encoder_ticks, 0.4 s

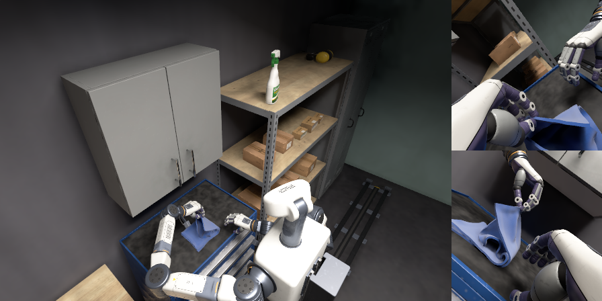R joints -14 29 -27 139 -19 -45 36, 437 -111 57, 60 17 -78, 75 21 63, 51, tips 15 14 125, 21 80 126, 4 80 126, -12 80 121, -27 82 109. L joints 77 29 -79 79 125 -56 -59, 575 -12 138, -2 -34 -94, 5 94 -34, 0, tips 18 -45 122, 27 -56 125, 4 -51 124, -13 -49 122, -28 -50 109. Torso joints 800. Base. Camera -165 576 1252, 55 -60 -59, -75 -66 -2
1893,2374,1739,3635,1834,1540,2463,51,15,14,125,21,80,126,4,80,126,-12,80,121,-27,82,109,2928,2383,1150,2941,3465,1415,1372,0,18,-45,122,27,-56,125,4,-51,124,-13,-49,122,-28,-50,109,800,0,0,2048

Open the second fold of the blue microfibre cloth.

1892,2374,1739,3634,1833,1542,2464,51,15,14,125,21,80,125,4,80,125,-12,80,121,-27,82,109,2943,2284,1142,2902,3454,1465,1415,0,19,-71,108,20,-38,117,5,-43,120,-13,-49,122,-28,-50,109,801,0,0,2048
